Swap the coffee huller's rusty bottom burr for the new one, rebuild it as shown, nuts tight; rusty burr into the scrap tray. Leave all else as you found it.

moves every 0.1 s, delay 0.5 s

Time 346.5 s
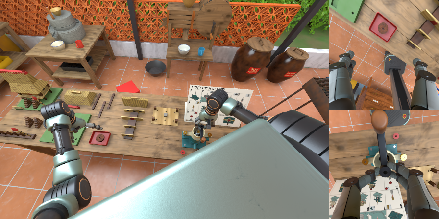C558 R555671328496600494401497515015t500484644i512514646m488517646e608604273 L390666314499600499590502544126t500575645i512426647m488426647e426620244 E474557

hold
R499500498501500499500
R498496498502500498500
hold
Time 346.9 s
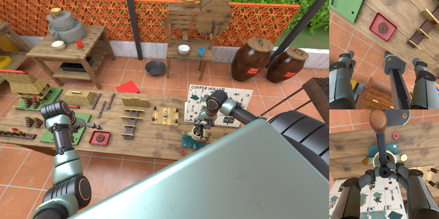C558 R555672329496600494401497514014t500484644i512513645m488516646e607606273 L390666315499600499590502544126t500575645i512426647m488426647e426620245 E474557

hold
R501499498
R501500498
R501501498
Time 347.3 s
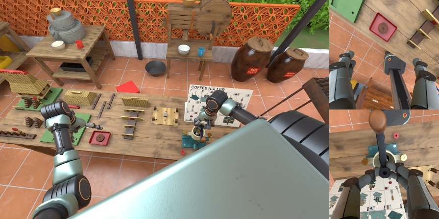C558 R555672329496600495401497514014t500484644i512513645m488516646e608605273 L390666315499600499590502544126t500575645i512426647m488426647e426620245 E474557

R500502499
R500503499
R500503499
hold
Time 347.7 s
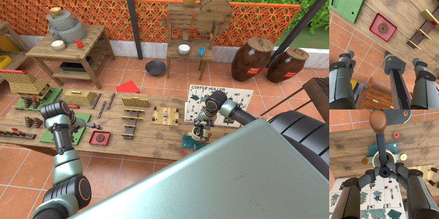C558 R554671328497600496401498514014t500484644i512513645m488516646e607606271 L390666314499600499590502544126t500575645i512426647m488426647e426620244 E474557

hold
hold
R500508498
R500517498
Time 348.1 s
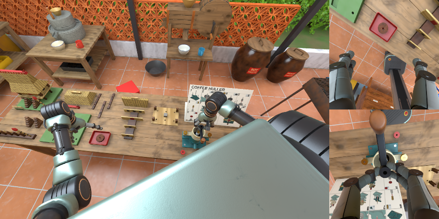C558 R554673328497600496401498514014t500484644i512513645m488516646e607607271 L391666314499600499590502544126t500575645i512426647m488426647e426620244 E474557

R500516498
R500511499
R501507499
R501504498501500500500t500521490i500486494m500480492
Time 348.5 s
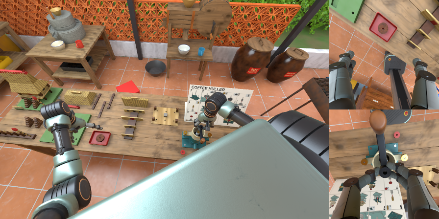C558 R554673328497600496401498514014t500484644i512513645m488516646e606607271 L390666314499600499590502544126t500575645i512426647m488426647e426620244 E474557

R501502498t500507497i500495498m500493498
Rt500499500i500501500m500501500
Rt500498500i500502500m500502500
Rt500497500i500503500m500503500
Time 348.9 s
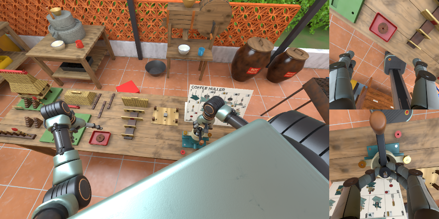C558 R554680328497600496401498514014t500484644i512513645m488516646e602612267 L391666314499600499590502544126t500575645i512426647m488426647e426620244 E474557

Rt500496500i500504500m500503500
Rt500490501i500513501m500509500
Ri500514501
Ri500510501m500506500
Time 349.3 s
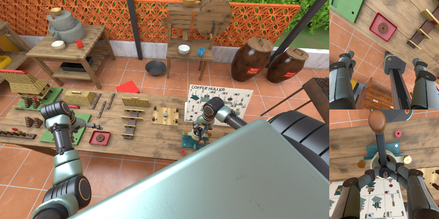C558 R554681328497600498401498514016t500483644i512514645m488517646e602612267 L391666314499600499590502544126t500575645i512426647m488426647e426620245 E474557

Ri500503500
hold
hold
hold
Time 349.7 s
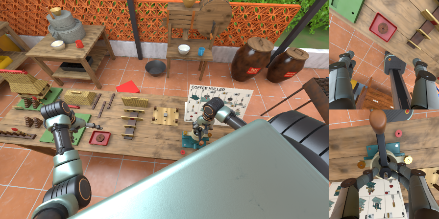C558 R555681328497600497401498514026t500478645i512519646m488522646e601612266 L390666314499600499590502544126t500575645i512426647m488426647e426620244 E474557

hold
hold
hold
R499499499
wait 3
R500485499
R498472498500501500500
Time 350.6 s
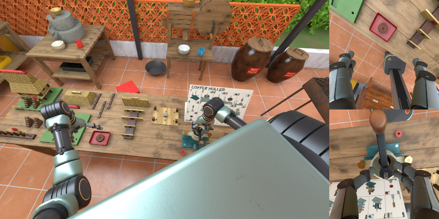C558 R555681328497600497401498514040t500471645i512528646m488528647e601612266 L390666314499600499590502544126t500575645i512426647m488426647e426620244 E474557

R486470491500502500500
R472477484501503499500t500497500i500502500m500502500
R464493485501504499500
R463510489501504499500t500498500
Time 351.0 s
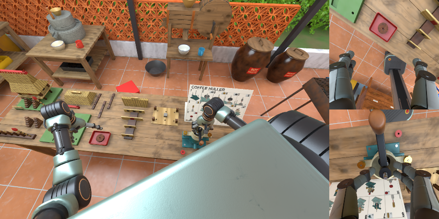C558 R554681328497600497401498514039t500471645i512528646m488528647e601613266 L390666314499600499590502544126t500575645i512426647m488426647e426620244 E474557

R464523489501504499500
R467534487501504499500
R472544485501504499500
R481548484502504499500
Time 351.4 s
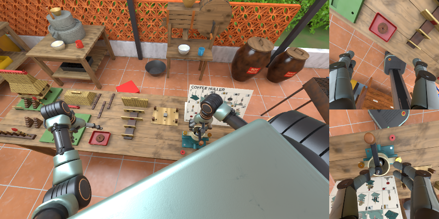C558 R546670324498600498402498517041t500470645i512529646m488529647e600613266 L390666314498600499590502544126t500575645i512426647m488426647e426620244 E474557

R489551482502504499500
R497550482502505499500
R503544483502504500500
R507538483502503500500
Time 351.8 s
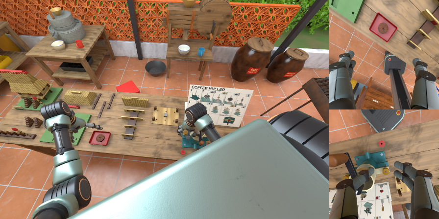C558 R532682320499600499403499524044t500469645i512530646m488530647e574627253 L391666314499600499590502544126t500575645i512426647m488426647e427620245 E474557

R509530485501503500500
R508521488501503500500
R506512492
R503506495
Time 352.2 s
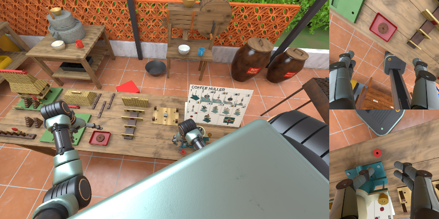C558 R528704312501600501405500530044t500469645i512530646m488530647e561628243 L391666314499600499590502544126t500575645i512426647m488426647e426620245 E474557

hold
R501500499
hold
hold
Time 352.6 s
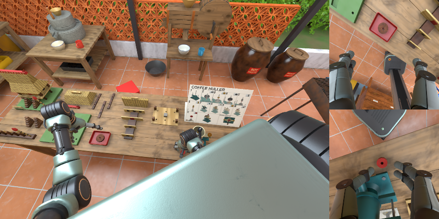C558 R531716307501600502406500534044t500469645i512530646m488530647e561627240 L391666314499600499590502544126t500575645i512426647m488426647e426620245 E474557

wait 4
R501499500
hold
hold
hold
R502508500
R503515501
R502515501
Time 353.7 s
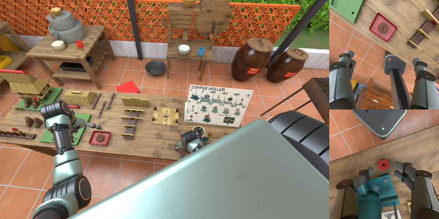C558 R532717306501600503406500534044t500469645i512530646m488530647e562627240 L391666314499600499590502544126t500575645i512426647m488426647e426620245 E474557

R501512499
R500509498
R499506499
R499504499
R500502499
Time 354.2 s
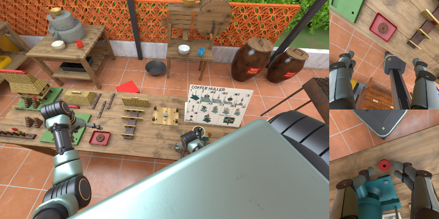C558 R533721307501600503406500534044t500469645i512530646m488530647e562628242 L391666314499600499590502544126t500575645i512426647m488426647e426620245 E474557

hold
hold
Rt500504500i500496500m500496500
Rt500512500i500488500m500488500
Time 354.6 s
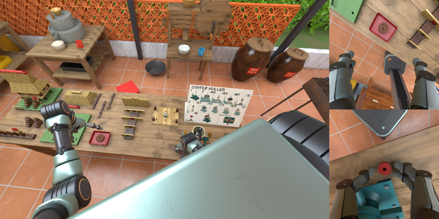C558 R532725306501600503406500534044t500469645i512530646m488530647e561628243 L391666314499600499590502544126t500575645i512426647m488426647e426620245 E474557

hold
Rt500511500i500489500m500489500
Rt500503499i500497499m500497499
Rt500509497i500494498m500494498
R501500499t500515494i500490496m500490496
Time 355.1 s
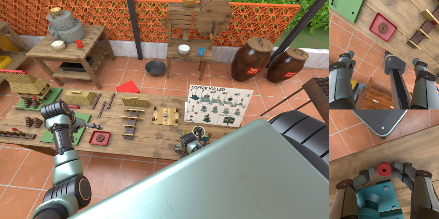C558 R532726306501600503406500534043t500470645i512529646m488529647e561628243 L391666314499600499590502544126t500575645i512426647m488426647e426620245 E474557

Rt500515494i500489496
Rt500516494i500487496m500488496
hold
hold
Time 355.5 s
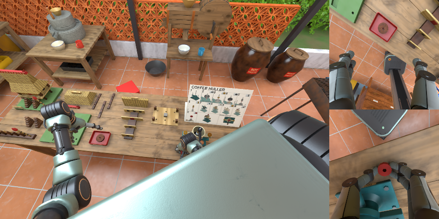C558 R532726307501600503406500534024t500479646i512520647m488519647e561628243 L391666314499600499590502544126t500575645i512426647m488426647e426620245 E474557

R500485499m500488496
R499470499
R499458500
R499453499
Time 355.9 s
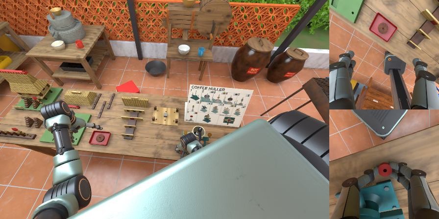C558 R533726306501600503406500534021t500481645i512520646m488519646e561628243 L391666314499600499590502544126t500575645i512426647m488426647e426620245 E474557

R499448500
R498446500
R500445500
R503445500500498500500
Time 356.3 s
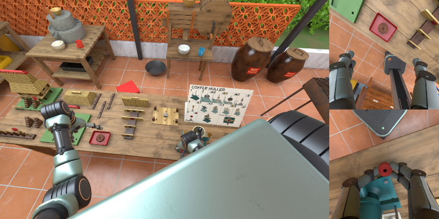C558 R532718306501600503406500534021t500481645i512520646m488519646e562627241 L391666314499600499590502544126t500575645i512426647m488426647e426620244 E474557

R506446503500495500500
R509450508499493500500
R516456516499492501500
R521465521500492501500
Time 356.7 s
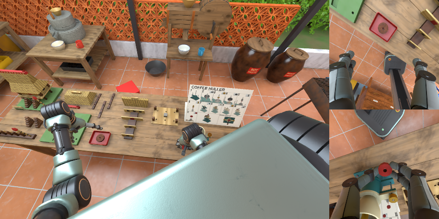C558 R532695307501600503406500534021t500481645i512520646m488519646e565625236 L391666314499600499590502544126t500575645i512426647m488426647e426620245 E474557

R525474525500492501500
R528485526499493501500
R529491527500494501500
R527500525500495501500
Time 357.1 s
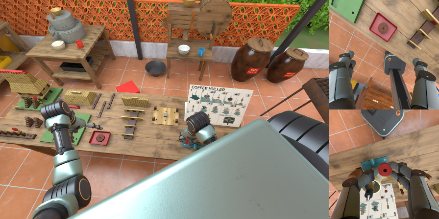C558 R535673310500600503404499527021t500481645i512520646m488519646e571625239 L391666315499600499590502544126t500575645i512426647m488426647e426620245 E474557

R525508521500495501500
R517512513500496501500
R508512506501497500500
R502509501
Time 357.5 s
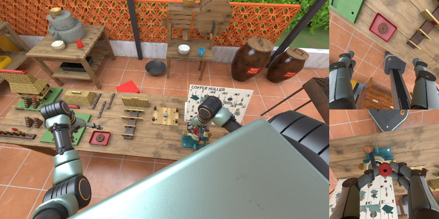C558 R545664321499600503401498515021t500481645i512520646m488519646e598615261 L390666314499600499590502544126t500575645i512426647m488426647e426620244 E474557

R500504499
R500501498
hold
hold
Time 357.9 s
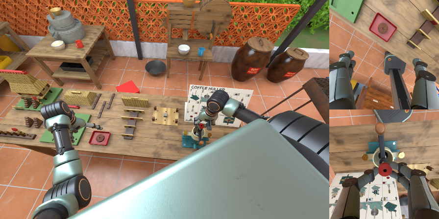C558 R554667329497600502400497509021t500481645i512520646m488519646e611601273 L390666314499600499590502544126t500575645i512426647m488426647e426620244 E474557

R500499499
hold
R500501498
R500503498
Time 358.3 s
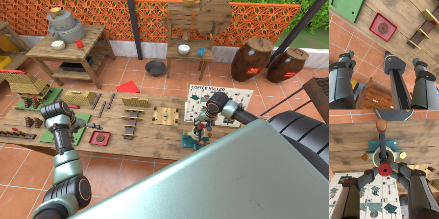C558 R554670329498600503400497508021t500481645i512520646m488519646e610603271 L391666314499600499590502544126t500575645i512426647m488426647e426620244 E474557

R500503498
R500502498
R500502498
R500503499
R500503499
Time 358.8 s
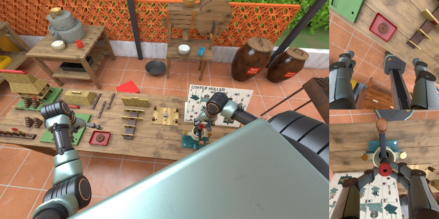C558 R554670329498600503400497508021t500481645i512520646m488519646e610603271 L390666314499600499590502544126t500575645i512426647m488426647e426620244 E474557

R501502499
hold
hold
R500502499
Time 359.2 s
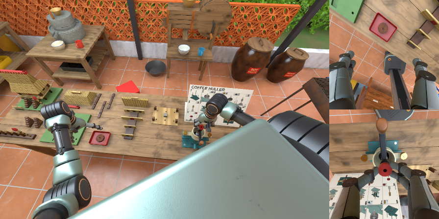C558 R555672329498600503400497508021t500481645i512520646m488519646e609605270 L390666314499600499590502544126t500575645i512426647m488426647e426620244 E474557

R501505499
R501505499
R500503499t500511496i500490497m500491497
Rt500503499i500496499m500497499
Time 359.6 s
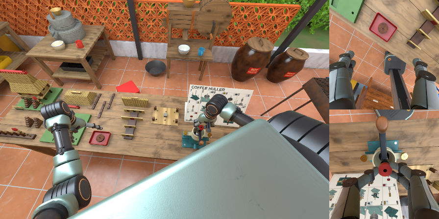C558 R555673329498600503400497508021t500481645i512520646m488519646e608605269 L391666314499600499590502544126t500575645i512426647m488426647e426620244 E474557

Rt500499500i500501500m500501500
Rt500498500i500502500m500502500
Rt500497500i500503500m500503500
Rt500496500i500504500m500504500
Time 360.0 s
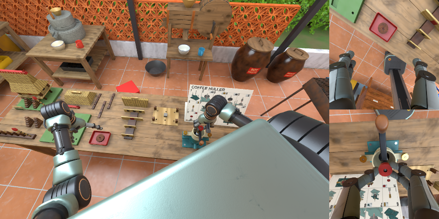C558 R555675329498600503400497508021t500482645i512520647m488519646e607607268 L391666314499600499590502544126t500575645i512426647m488426647e426620245 E474557

R501500499t500494500i500505500m500505500
hold
Ri500502500
hold
Ri500499500
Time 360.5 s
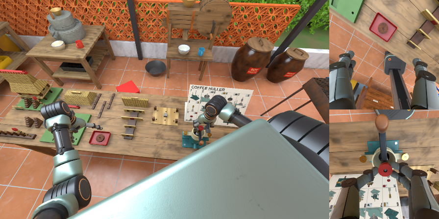C558 R555675329498600503400497508026t500479645i512522647m488521646e607607268 L390666314499600499590502544126t500575645i512426647m488426647e426620245 E474557

hold
hold
hold
R507497489500500498500
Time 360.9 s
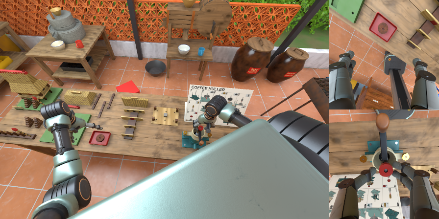C558 R555675329498600503400497508036t500473645i512527647m488526647e607607268 L390666314499600499590502544126t500575645i512426647m488426647e426620244 E474557

R513496484499500497500
R511497502
R506499523m500491499
R497500532m500487498
R487501527i500490498
R480500508i500491498m500498499
R478498487i500497499m500501500
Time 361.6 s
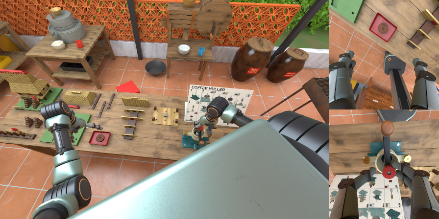C558 R557674326500600503400500508040t500473645i512526647m488534648e611603267 L391666314499600499590502544126t500575645i512426647m488426647e426620244 E474557

R484497470i500500501
R493497462i500501501m500502501
R503498460
R512498472t500510499
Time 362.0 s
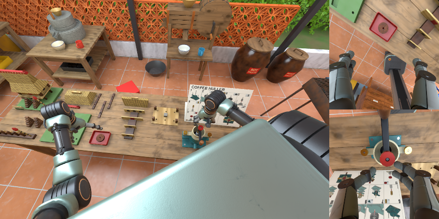C558 R555675337500600502400500508036t500473645i512528647m488524646e602611273 L390666314499600499590502544126t500575645i512426647m488426647e426620245 E474557

R520499492
R522500512t500501500
R516500529
R508500539
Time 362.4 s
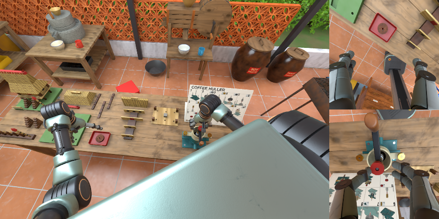C558 R550674326501600502400501508044t500465646i512526647m488525646e598615263 L390666314498600499590502544126t500575645i512426647m488426647e426620243 E474557

R497501535m500489498
R488502526501501499500i500491498
R481502505m500498499
R479501486i500498499
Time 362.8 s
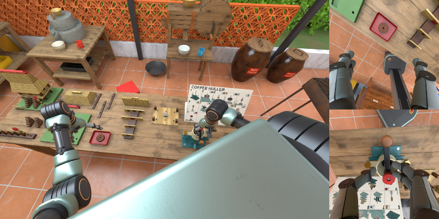C557 R557674323500600502400500508037t500474645i512526647m488530647e610604267 L390666315499600499590502544126t500575645i512426647m488426647e426620245 E474557

R484500470m500501500
R491499462i500501500
R501499461
R510498471t500510499
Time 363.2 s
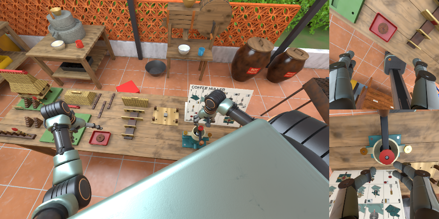C558 R556675337500600502400500508036t500473645i512527647m488526646e602611272 L390666314499600499590502544126t500575645i512426647m488426647e426620244 E474557

R519498490
R522500509t500501500
R518500526
R510499536
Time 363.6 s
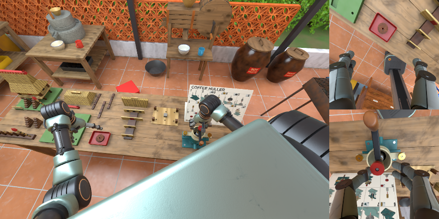C558 R550675327501600503400501508044t500464646i512525646m488526646e597615263 L390666314498600499590502544126t500575645i512426647m488426647e426620244 E474557

R499500534m500489499
R490500525i500492499m500491499
R482500505i500492499m500497500
R478499486i500497500
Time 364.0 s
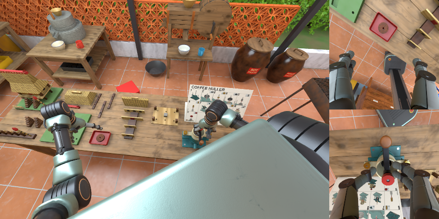C558 R556675323500600503400500509036t500474645i512526646m488528647e609605266 L391666315499600499590502544126t500575645i512426647m488426647e426620245 E474557

R483499470i500499500m500501500
R492499462
R501500462i500501500m500501500
R511498475t500508498
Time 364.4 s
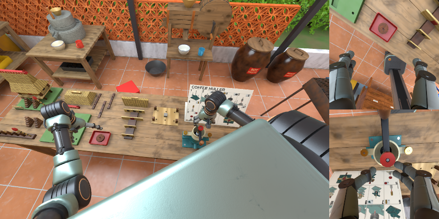C558 R556675335500600502400500509037t500473645i512528646m488526647e603610272 L390666314499600499590502544126t500575645i512426647m488426647e426620244 E474557

R519499495t500503499
R522500513t500501500
R516498528
R508496536
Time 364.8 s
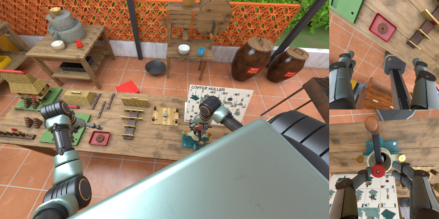C558 R550675326501600503400501508042t500466647i512525646m488525646e598615262 L390666314498600499590502544126t500575645i512426647m488426647e426620244 E474557

R498497534t500499500m500489498
R489499525i500492499m500493499
R481499506i500492499m500498500
R479498486i500497500
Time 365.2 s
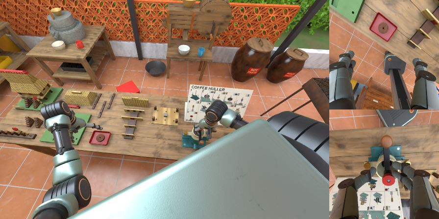C558 R557675323500600503400500509037t500474645i512526646m488529647e609605266 L390666315499600499590502544126t500575645i512426647m488426647e426620245 E474557

R485497471i500499500m500501500
R494498463m500501500
R502500461t500506499
R509500470t500510499
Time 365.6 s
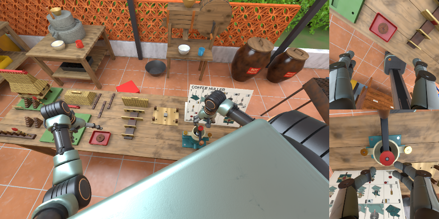C558 R556674336500600503400500509037t500473645i512528647m488526646e603610272 L390666314499600499590502544126t500575645i512426647m488426647e426620244 E474557

R509500484t500504499
Rt500501500
hold
R500499500
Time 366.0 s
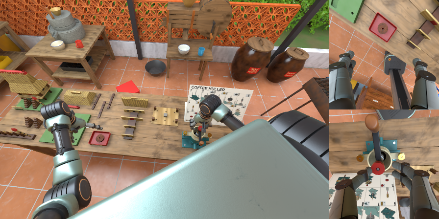C558 R550674327501600503400501508043t500465646i512525646m488526646e599614263 L390666314498600499590502544126t500575645i512426647m488426647e426620244 E474557

R502499500
R510499505
R518499514
R515499526
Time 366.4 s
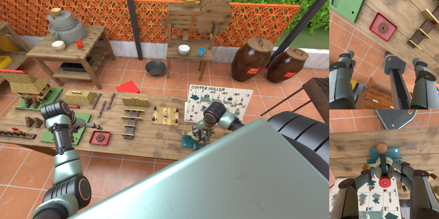C558 R553674320501600503400500509035t500474645i512525646m488526646e606609261 L390666315499600499590502544126t500575645i512426647m488426647e426620245 E474557

R507499537
R497501536m500488498
R489502529m500491499
R481501507i500493499m500498500
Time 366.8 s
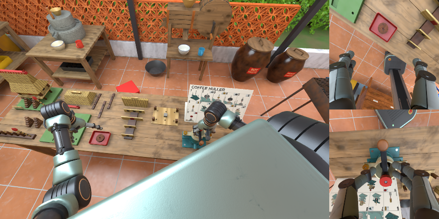C558 R555674321501600503400500509035t500473645i512525646m488526646e608606263 L391666314499600499590502544126t500575645i512426647m488426647e426620245 E474557

R479499486i500498500
R485498469
R495498461
R504500460m500501500
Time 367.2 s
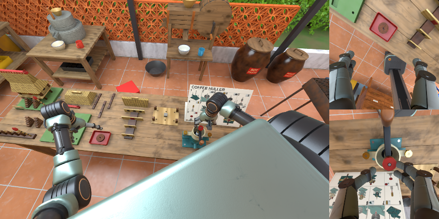C558 R557674334500600503400500508039t500473645i512531647m488528647e606608272 L391666315499600499590502544126t500575645i512426647m488426647e426620245 E474557

R512500472t500509499
R519500493t500503499
R521499513t500501500
R515499528t500499500
